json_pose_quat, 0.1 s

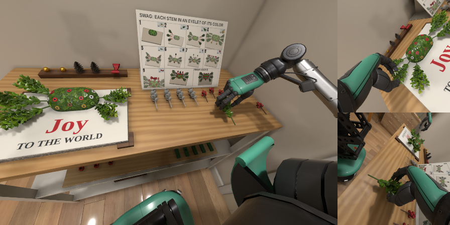R 334 -445 863, 5 0 -100, 27 96 1, 45, tips 15 22 124, 24 80 125, 6 82 125, -10 41 59, -21 39 55. L 593 234 922, 7 -5 -100, -76 65 -9, 22, tips 15 -28 124, 24 -65 126, 6 -65 125, -10 -40 66, -22 -39 60. Base. Head -30 36. Camera 195 -43 1159, 51 -40 -76, -48 -87 14
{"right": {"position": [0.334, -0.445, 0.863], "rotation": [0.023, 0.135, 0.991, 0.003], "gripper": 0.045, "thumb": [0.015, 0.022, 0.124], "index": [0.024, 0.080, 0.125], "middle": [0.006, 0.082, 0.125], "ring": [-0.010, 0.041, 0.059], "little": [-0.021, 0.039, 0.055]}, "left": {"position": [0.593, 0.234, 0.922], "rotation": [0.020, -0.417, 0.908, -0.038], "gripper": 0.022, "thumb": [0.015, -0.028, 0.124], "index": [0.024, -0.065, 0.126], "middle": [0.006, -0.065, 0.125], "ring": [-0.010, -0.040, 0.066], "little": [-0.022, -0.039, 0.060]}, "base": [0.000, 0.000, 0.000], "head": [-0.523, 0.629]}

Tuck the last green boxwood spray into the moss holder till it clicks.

{"right": {"position": [0.334, -0.445, 0.872], "rotation": [0.021, 0.135, 0.991, 0.003], "gripper": 0.030, "thumb": [0.016, 0.038, 0.121], "index": [0.023, 0.072, 0.124], "middle": [0.006, 0.074, 0.124], "ring": [-0.010, 0.042, 0.057], "little": [-0.021, 0.040, 0.054]}, "left": {"position": [0.594, 0.234, 0.921], "rotation": [0.019, -0.417, 0.908, -0.038], "index": [0.024, -0.066, 0.125], "little": [-0.021, -0.039, 0.060]}, "head": [-0.521, 0.629]}
